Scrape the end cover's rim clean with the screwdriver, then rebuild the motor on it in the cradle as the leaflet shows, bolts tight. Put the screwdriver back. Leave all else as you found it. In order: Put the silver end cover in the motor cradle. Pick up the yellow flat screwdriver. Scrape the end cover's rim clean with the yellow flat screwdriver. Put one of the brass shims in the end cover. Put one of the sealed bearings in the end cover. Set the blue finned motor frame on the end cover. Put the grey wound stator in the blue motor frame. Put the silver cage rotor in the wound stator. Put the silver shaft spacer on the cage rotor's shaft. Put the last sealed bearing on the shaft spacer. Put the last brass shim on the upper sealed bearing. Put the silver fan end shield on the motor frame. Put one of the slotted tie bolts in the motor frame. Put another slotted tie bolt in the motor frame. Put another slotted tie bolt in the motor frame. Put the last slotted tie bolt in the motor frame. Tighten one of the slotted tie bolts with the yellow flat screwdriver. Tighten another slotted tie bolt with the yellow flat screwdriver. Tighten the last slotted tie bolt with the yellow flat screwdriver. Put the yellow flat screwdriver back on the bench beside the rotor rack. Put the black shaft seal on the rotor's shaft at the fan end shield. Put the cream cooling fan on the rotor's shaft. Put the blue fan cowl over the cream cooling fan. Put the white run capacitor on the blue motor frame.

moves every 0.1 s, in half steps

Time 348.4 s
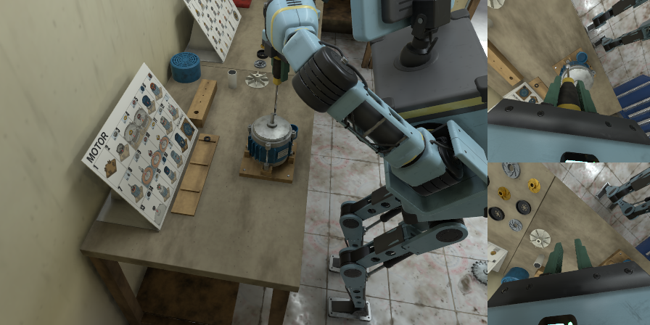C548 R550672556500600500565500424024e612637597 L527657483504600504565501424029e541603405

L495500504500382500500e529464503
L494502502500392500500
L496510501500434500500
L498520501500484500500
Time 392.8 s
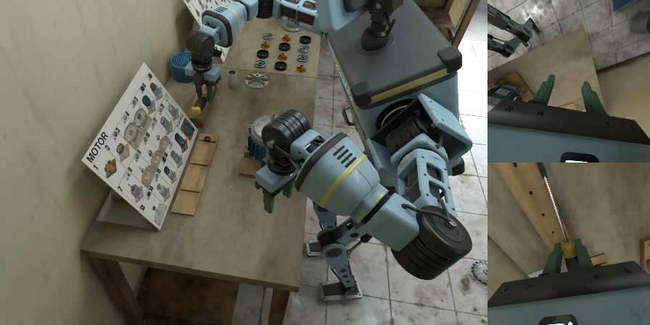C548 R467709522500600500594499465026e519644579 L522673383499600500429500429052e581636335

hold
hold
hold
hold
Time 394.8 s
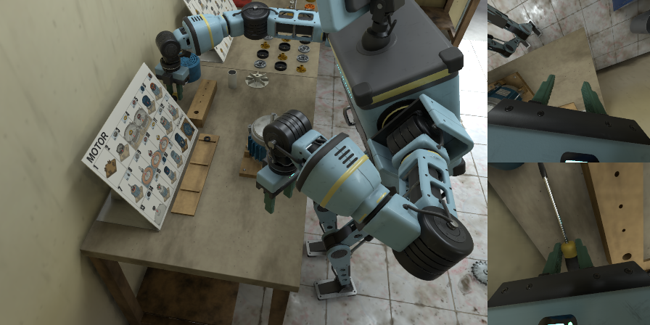C548 R438718536500600500594500465026e511654560 L522673383499600500429500430052e581636335

R500524500
R500546500
R500544500
R500526500
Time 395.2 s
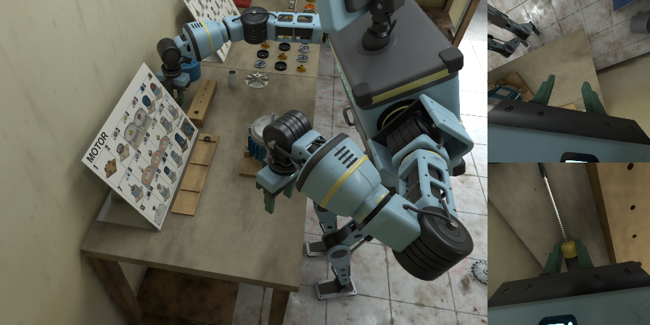C548 R438726536500600499594499465026e511658559 L522673383499600500429500430052e581636335

R500512500
R500504500
hold
hold
R500502500500500500520
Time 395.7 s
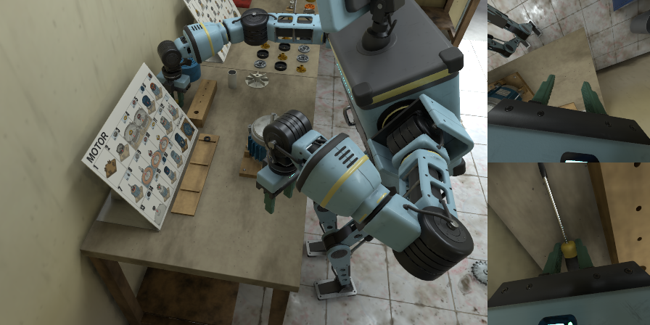C548 R438727536500600500594500465026e511659559 L522673383499600500429500430052e581636335

hold
hold
hold
hold
hold
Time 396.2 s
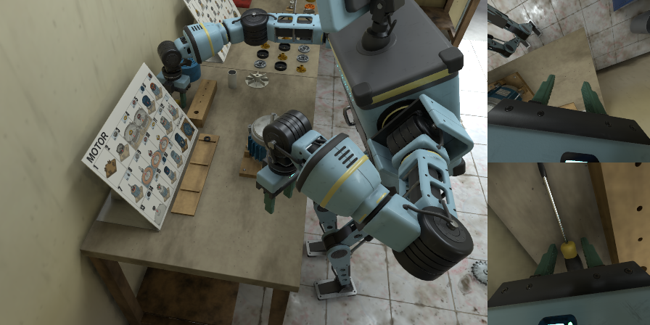C548 R438727536500600500594500465046e511659559 L522673383499600500429500430052e581636335

R500486500
R500462500
R506436493500510500500e501458513
R513416480500526500500
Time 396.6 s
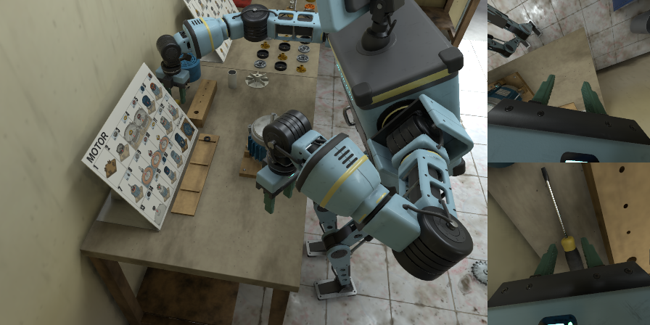C548 R439719536500600500593500462046e511654561 L522673383499600500429500430052e581636335

R528420457500540500500
R548446427500548500500
R560476409501552497500e503474503
R565494403499554498500e500480494
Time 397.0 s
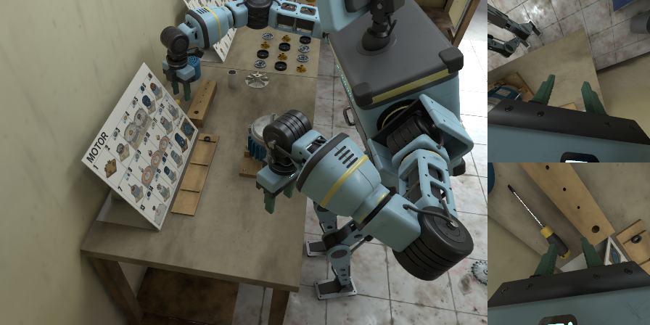C548 R448707521500600500574500433046e512646564 L522673383499600500429500430052e581636335

R564506401499554498500e498484484
R564516401499554498500
R561522405500552500500
R558528412500548500500
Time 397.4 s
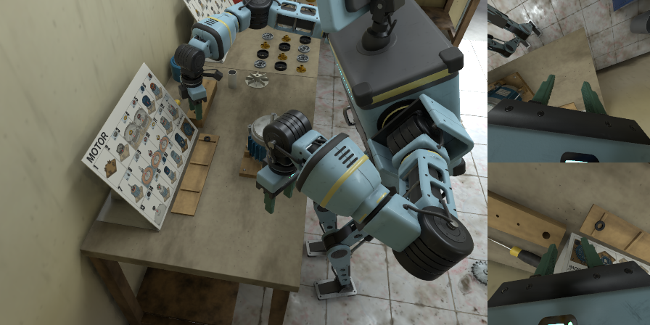C548 R463710500500600500542500409046e511644558 L522673383499600500429500430052e581636335

R548526427497542499500
R539522446497532499500
R523514467500520500500e496498480
R509506486
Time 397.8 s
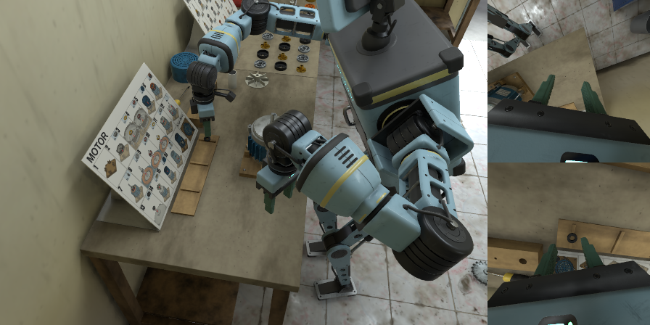C548 R471715487500600500519500402046e510645552 L522673383499600500429500430052e581636335

hold
hold
hold
hold
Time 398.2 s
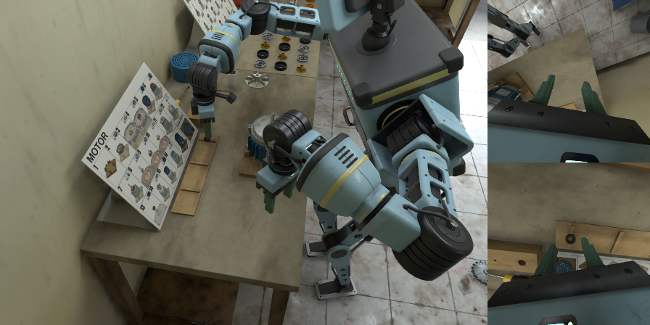C548 R471715487500600500518500402046e510645552 L522673383499600500429500430052e581636335

R497520497500502500490
R494538496
R497544497
R497536499
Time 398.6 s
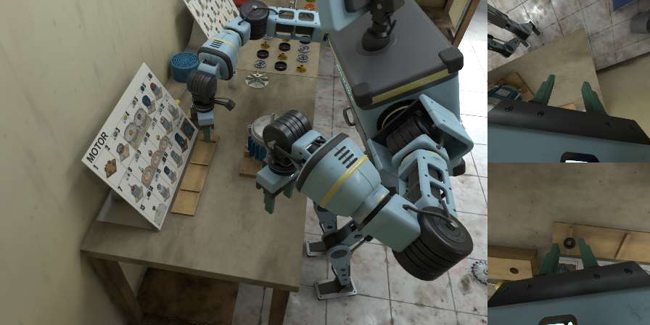C548 R471722486500600500517500402036e509649551 L522673383499600500429500430052e581636335

R500522500
hold
hold
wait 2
R500500500500500500495
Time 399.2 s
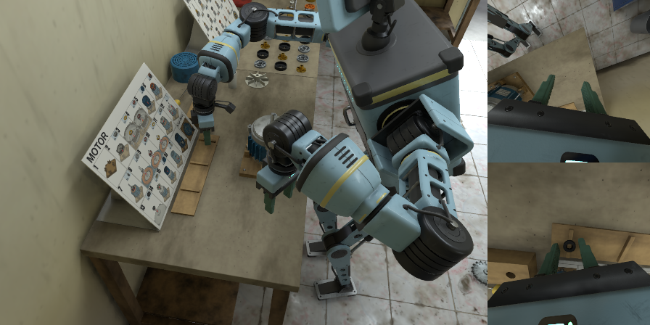C548 R471724486500600500517500402036e509650550 L522673383499600500429500430052e581636335

hold
R499500498500500500495
hold
R500500500500500500495
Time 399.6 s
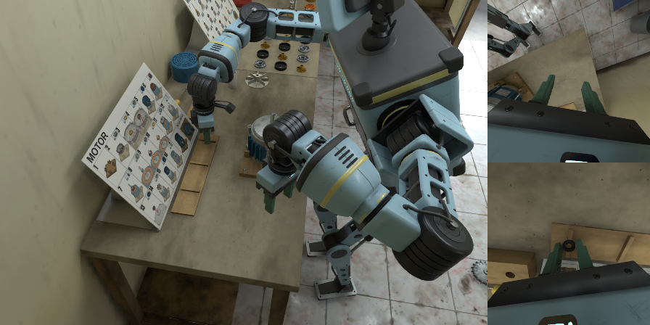C548 R471724486500600500517500402026e509650550 L522673383499600500429500430052e581636335

hold
R500500500500500500495
R500500500
R500500500500500500495
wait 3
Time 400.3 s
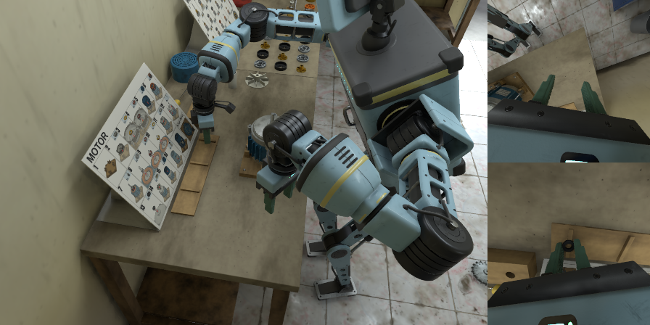C548 R471724486500600500517500402021e509650550 L522673383499600500429500430052e581636335

R500474500
R504448500e503470507
R518422501e506454515
R534406504e512442525
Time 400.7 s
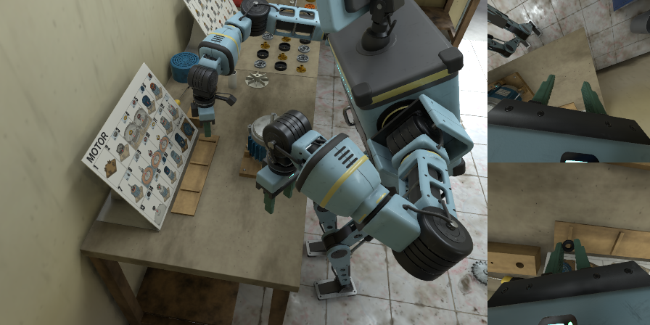C548 R472714486500600500517500402021e510645552 L522673383499600500429500430052e581636335

R548400507499500498500e516438530
R561406508
R569412505
R572416501
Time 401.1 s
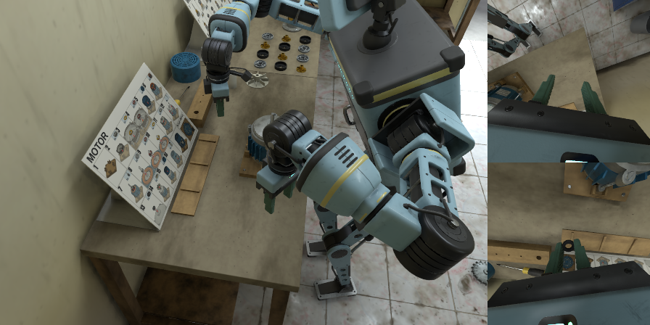C548 R485693488500600499517499402021e514632559 L522673383500600500429500430052e581635335

R577420488
R582430474e517448495
R583442454
R584454441
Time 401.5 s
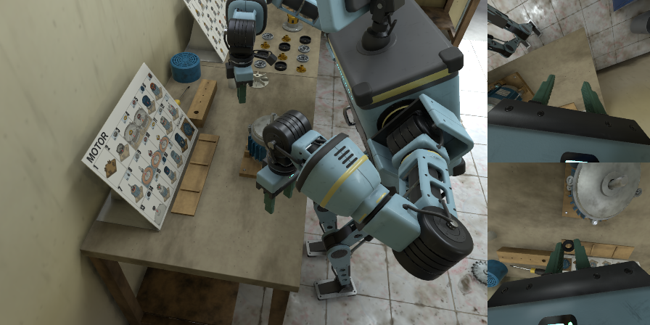C548 R502677483500600499517499402021e517622558 L522673383500600500429500430052e581636335

R578470430
R569484429
R552492442
R536496460
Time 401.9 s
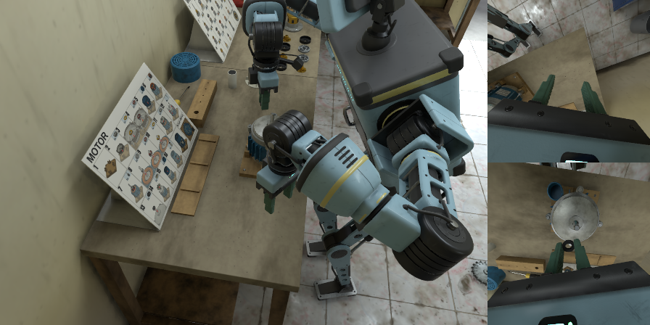C548 R517672469500600500517500402021e517616546 L522673383499600500429500430052e581636335

R517500478
hold
R500500500
R500500500
hold
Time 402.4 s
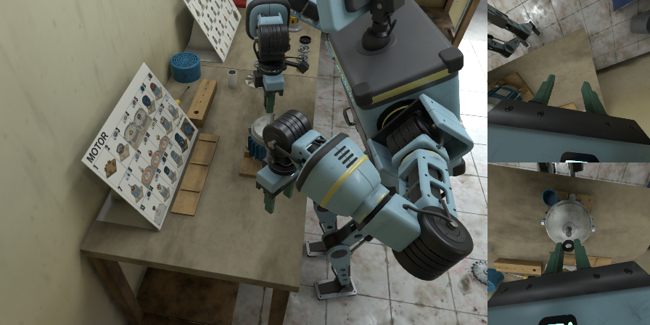C548 R520672466500600500517499402021e517616543 L522673383499600500429500430052e581636335

hold
R511508500
R522516500e503494497
R517520500
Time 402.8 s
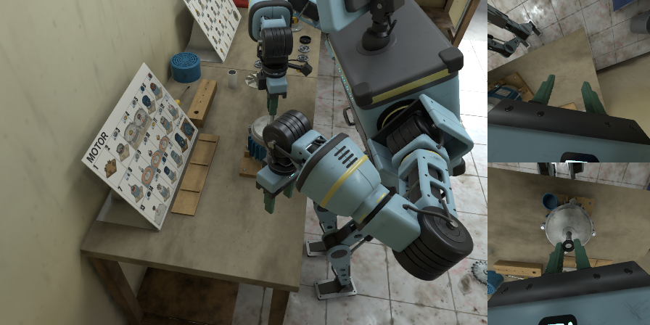C548 R523675466500600500517500402021e518616543 L522673383499600500429500430052e581636335

R508520499
R502520499
R500518500
R500510500
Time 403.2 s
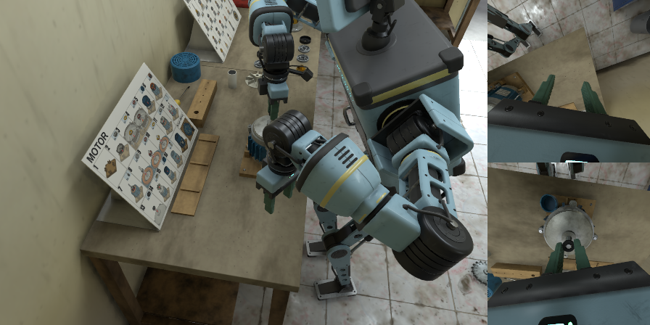C548 R523679466500600500517500402021e517617542 L522673383499600500429500430052e581636335

hold
R500500500
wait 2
R500518500
R501534502
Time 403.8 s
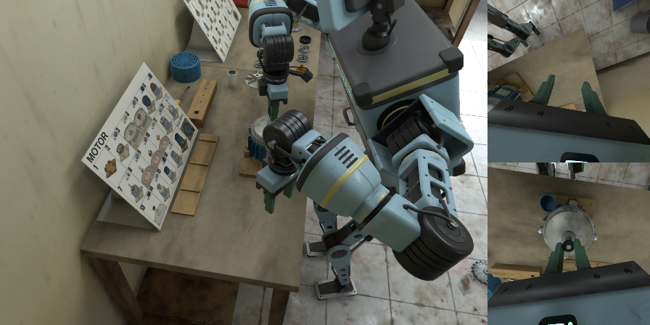C548 R523680465500600499517499402021e516618542 L522673383499600500429500430052e581636335

R501534502
R500526500
R500514500
hold
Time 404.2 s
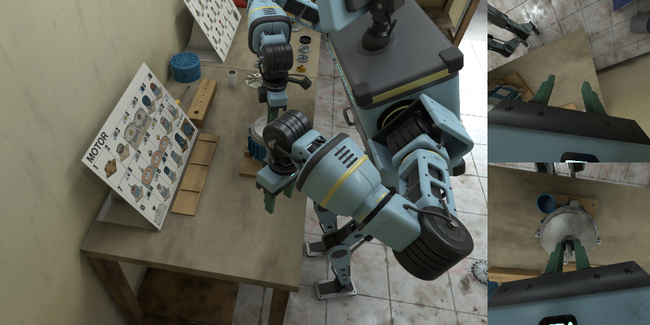C548 R523685466500600499517499402021e515621542 L522673383499600500429500430052e581636335

hold
R500506500500500500515
hold
hold
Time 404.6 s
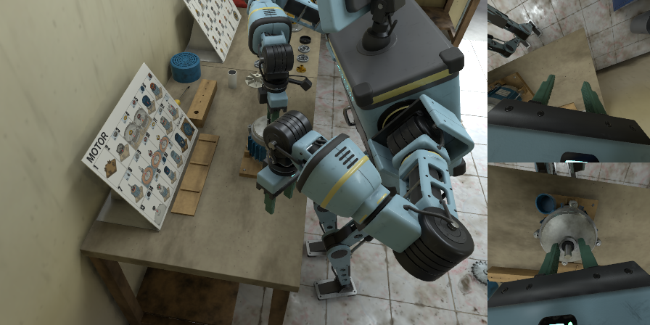C548 R523686465500600500517500402036e515621542 L522673383499600500429500430052e581636335

hold
R501494502
R502472499
R501448504
